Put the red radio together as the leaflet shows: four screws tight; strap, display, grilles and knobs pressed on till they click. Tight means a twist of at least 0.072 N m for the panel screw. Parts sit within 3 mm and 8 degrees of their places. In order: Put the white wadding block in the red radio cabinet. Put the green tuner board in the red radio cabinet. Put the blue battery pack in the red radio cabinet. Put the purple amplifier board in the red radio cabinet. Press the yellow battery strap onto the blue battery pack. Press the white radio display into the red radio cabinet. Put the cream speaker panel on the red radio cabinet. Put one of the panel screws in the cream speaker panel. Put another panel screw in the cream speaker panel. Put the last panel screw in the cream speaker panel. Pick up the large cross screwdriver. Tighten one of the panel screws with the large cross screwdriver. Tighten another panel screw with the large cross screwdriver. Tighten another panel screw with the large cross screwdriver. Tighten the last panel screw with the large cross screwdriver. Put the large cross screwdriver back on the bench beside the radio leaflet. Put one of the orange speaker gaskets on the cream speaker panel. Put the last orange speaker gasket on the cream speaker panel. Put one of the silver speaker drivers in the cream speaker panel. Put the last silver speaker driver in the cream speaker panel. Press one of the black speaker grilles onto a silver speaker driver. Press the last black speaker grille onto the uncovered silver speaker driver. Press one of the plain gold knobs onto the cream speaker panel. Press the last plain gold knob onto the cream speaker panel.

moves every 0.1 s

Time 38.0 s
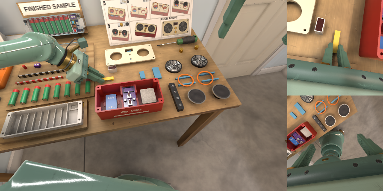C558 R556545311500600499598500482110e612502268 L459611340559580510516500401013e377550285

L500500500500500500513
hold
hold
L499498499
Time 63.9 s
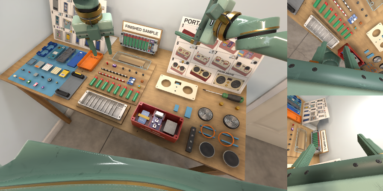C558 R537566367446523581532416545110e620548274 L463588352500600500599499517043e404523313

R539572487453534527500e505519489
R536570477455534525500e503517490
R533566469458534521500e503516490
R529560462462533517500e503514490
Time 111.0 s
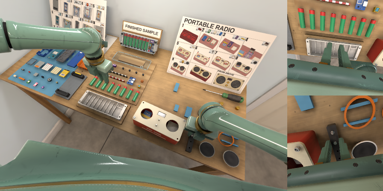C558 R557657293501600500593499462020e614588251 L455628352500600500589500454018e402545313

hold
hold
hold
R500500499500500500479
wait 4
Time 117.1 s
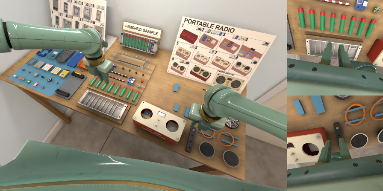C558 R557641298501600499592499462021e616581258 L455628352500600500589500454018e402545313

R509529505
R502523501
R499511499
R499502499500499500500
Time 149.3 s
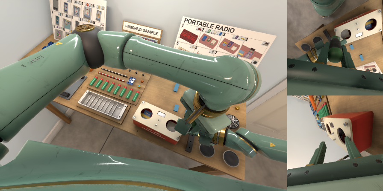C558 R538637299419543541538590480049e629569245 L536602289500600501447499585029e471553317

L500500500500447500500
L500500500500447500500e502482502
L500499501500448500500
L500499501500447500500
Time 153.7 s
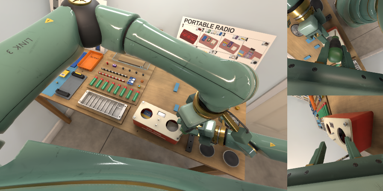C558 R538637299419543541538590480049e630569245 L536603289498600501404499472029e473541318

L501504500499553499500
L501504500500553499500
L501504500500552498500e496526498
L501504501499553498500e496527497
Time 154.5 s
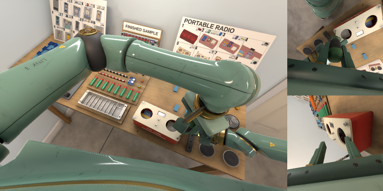C558 R538637299419543541538590480049e630569245 L537604289498600501474498597029e472557316

L501498501499530498500
L501493500500507498500
L501493500500480498500
L500497500500459499500
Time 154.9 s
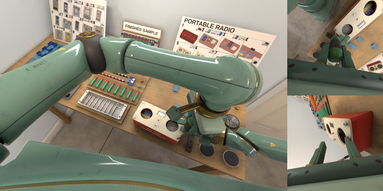C558 R538637299419543541538590480049e629569245 L537602288500600501486499599029e471556316

L500500500500450500500e500483504
L500500500500448500500
L499500500500447500500
L499499501499447500500
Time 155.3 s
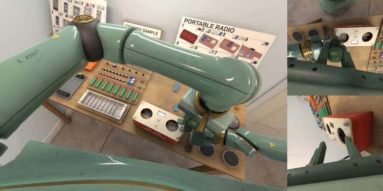C558 R538637299419543541538590480049e629569245 L537602288500600501420499560029e471548318

L500499501499447500500e501483502
L500500500500448500500
L499500500500448500500
L500499500500448500500
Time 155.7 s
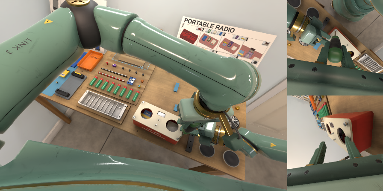C558 R538637299419543541538590480049e629569245 L536602288500600501401500484029e472540318

L500500500500448500500
L499500500500448500500
L499500501500448500500e502483498
L499500501500447500500
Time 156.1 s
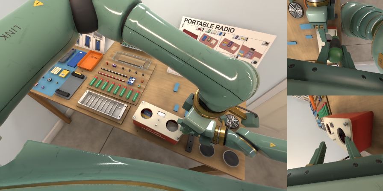C558 R538637299419543541538590480049e629569245 L536602289499600501443501418029e473531318

L500499500500447500500
L500499500500448500500
L499500500500448500500
L499500500500448499500
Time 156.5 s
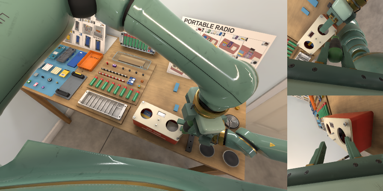C558 R538637299419543541538590480049e629569245 L536602288499600501520501402029e475522315

L500499501500448499500
L499499501500447500500
L499500500500447500500
L500500500500448500500
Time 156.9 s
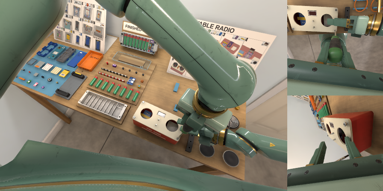C558 R538637299419543541538590480049e629569245 L536602288500600501585501447029e478513311

L499499501500448500500
L499499501500451500500
L500500500500470500500
L500500500501490500500
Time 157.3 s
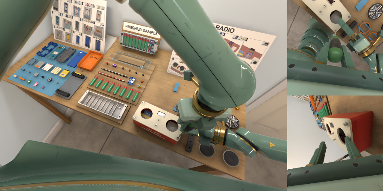C558 R538637299419543541538590480049e629569245 L536602288499600500600501510029e481505306

hold
hold
L500501499e498506504
L500503499e497508506
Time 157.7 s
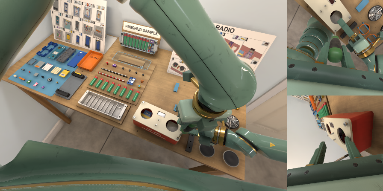C558 R538637299419543541538590480049e629569245 L536602288499600501599500511029e481506306

L500505499e499509505
L500506499500504500500e499511506
L500505500499522500500
L499505501499542500500
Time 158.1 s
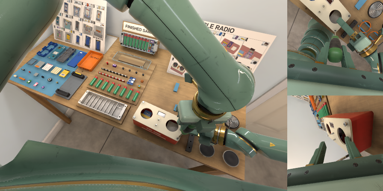C558 R538637299419543541538590480049e629569245 L536603288499600501600501497029e480510309

L499505501499552500500
L499505500499554500500
L500505500499553500500
L500505501499553500500
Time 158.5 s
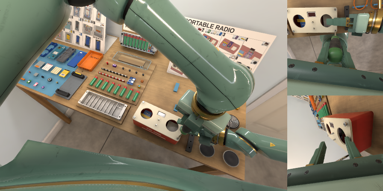C558 R538637299419543541538590480049e630569245 L536603288499600502568501427029e477519314

L500505501499554500500
L500505501499553500500
L500505501499553500500e494528507
L500505501499553500500
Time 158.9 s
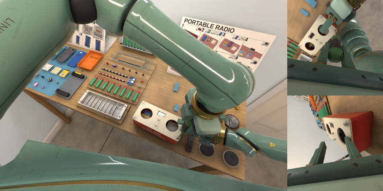C558 R538637299419543541538590480049e630569245 L536603289499600501494501400029e474528317

L501505501499553500500
L501504501499554500500
L501504501499554499500
L501504501499553499500
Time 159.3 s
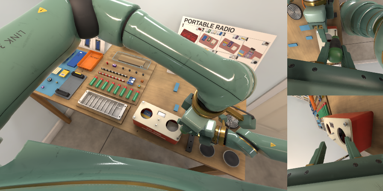C558 R538637299419543541538590480049e630569245 L536603289499600501424500435029e472536318

L502504501500553499500
L502504500500553499500e498525499
L502504500500553499500e497526499
L502504500500553499500e497525498
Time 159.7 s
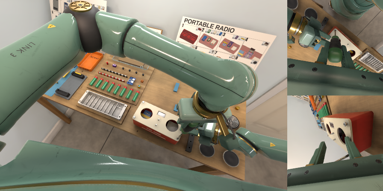C558 R538637299419543541538590480049e629569245 L536604289498600501400498509029e472544318

L502504500499553499500e498525497
L502504500499553499500
L502504500500554498500
L502503499500553498500
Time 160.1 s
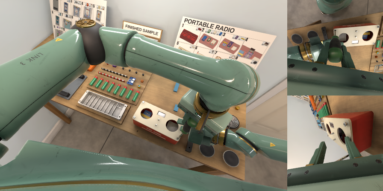C558 R538637299419543541538590480049e630569245 L537604289498600501438498578029e472552317

L502503499499553498500e498526494
L502502499499549498500
L502498500499531498500
L502493500500508498500
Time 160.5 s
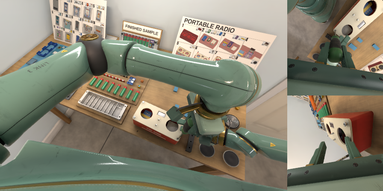C558 R538637299419543541538590480049e630569245 L537604289498600501498499600029e472558315

L501493500500480498500
L499497500500458499500
L499500500500450500500
L500500500500449500500e501483503
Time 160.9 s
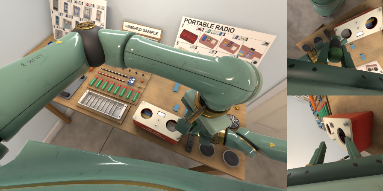C558 R538637299419543541538590480049e629569245 L537602289500600501449499586029e472552317

L500499500500447500500
L499500500500447500500
L500500500500447500500
L500499500499448500500
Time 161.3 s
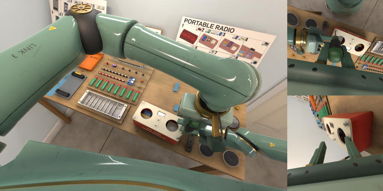C558 R538637299419543541538590480049e629569245 L537602288499600501403499523029e472543318

L499499500499448499500e500484501
L499500500500447500500
L499500500500448500500
L500500500500448500500
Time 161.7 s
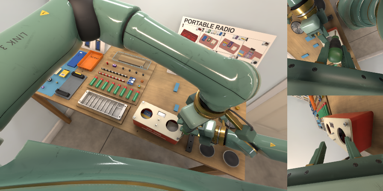C558 R538637299419543541538590480049e629569245 L537602288500600501416500446029e473535318

L499500500500447500500
L499499500500447500500
L499499500500447500500e502482497
L500500500500448500500
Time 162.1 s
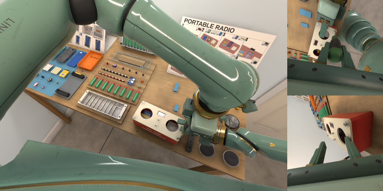C558 R538637299419543541538590480049e629569245 L537602288500600501481501402029e475526316

L499500500500448500500
L499499500500448500500
L500500500500448500500
L500500500500447500500
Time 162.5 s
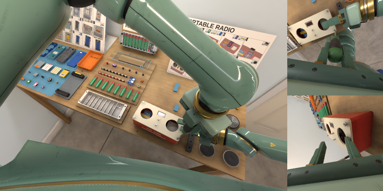C558 R538637299419543541538590480049e630569245 L537602288499600501557501418029e477517313

L499500501500448499500
L499499500500448499500
L499499500500447500500e505485491
L499500500500451500500e503490494
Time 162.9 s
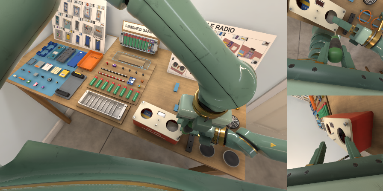C558 R538637299419543541538590480049e630569245 L536602288500600500599500485029e480509309

L500500501501470500500
hold
L500499500500499500500
hold
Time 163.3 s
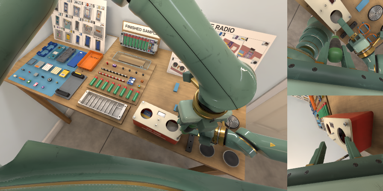C558 R538637299419543541538590480049e629569245 L536602288500600501599500511029e481507307

hold
L500501499
L500503499
L500505499
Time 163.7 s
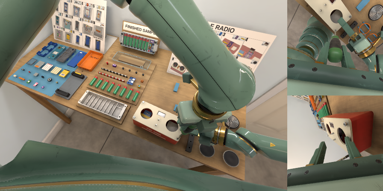C558 R538637299419543541538590480049e629569245 L536603288500600501599500511029e481507307

L500506500
L499505501
L499505503499504500500
L500505503499522500500
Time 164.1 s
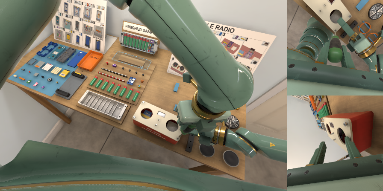C558 R538637299419543541538590480049e629569245 L536603288500600500600500504029e481508308

L500505502500542500500
L500505501500552500500
L500505501500554500500
L501505501500554499500
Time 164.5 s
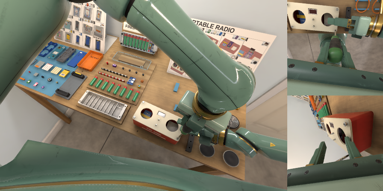C558 R538637299419543541538590480049e630569245 L536603288499600501575502434029e478516312

L501505502499554499500e490528511
L501505501499554499500e492527510
L501504501499554499500e492528509
L502504500499553499500e494527507
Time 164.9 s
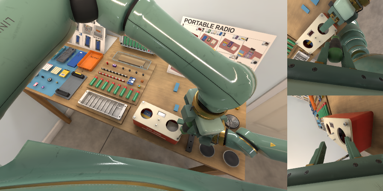C558 R538637299419543541538590480049e630569245 L536603289498600501504501400029e475525316

L502504500499554499500
L501504500499554498500
L501504500498554498500
L502504500498554499500
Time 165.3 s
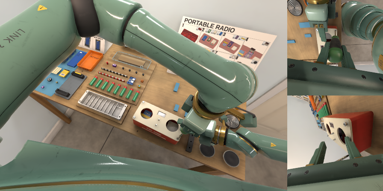C558 R538637299419543541538590480049e630569245 L536603289498600501430500429029e474534318

L502504499499553499500
L501504499499554499500e493526502
L501504499498553499500e494527501
L501504500498554499500e494526500
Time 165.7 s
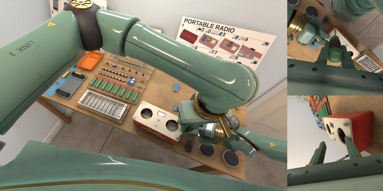C558 R538637299419543541538590480049e630569245 L536604289498600502400498501029e473542318

L501503499498554499500e493525500
L501503499498554499500
L501503499498553499500
L501503499498553499500e495525497
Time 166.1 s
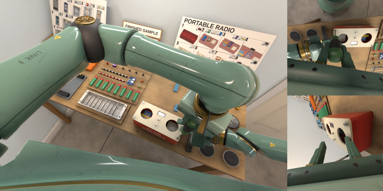C558 R538637299419543541538590480049e630569245 L536604289498600502432498573029e472550317

L501503499499554499500
L500503500499554499500
L500502500499550499500e496524495
L501497500499531499500
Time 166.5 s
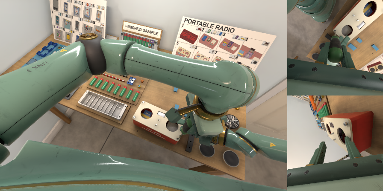C558 R538637299419543541538590480049e629569245 L536604288499600501499499600029e471558315

L501493500499508499500
L500494500499480499500
L499498501500458499500
L500499501500450500500
